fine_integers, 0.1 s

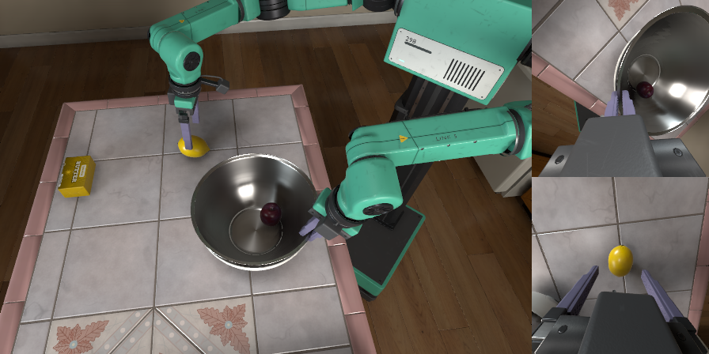R 499 -426 85, 5 -5 -100, -83 -55 -1, 80. L 571 -27 126, 4 -32 -94, 11 -94 33, 7. Camera 868 93 750, -46 -35 -82, -62 79 1
49859,-42555,8511,27435,-14752,1031,8000,57099,-2734,12614,28032,1719,342,703

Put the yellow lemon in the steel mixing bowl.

50142,-43073,6033,27246,-15082,1002,8000,57115,-2906,12229,28077,1821,271,470
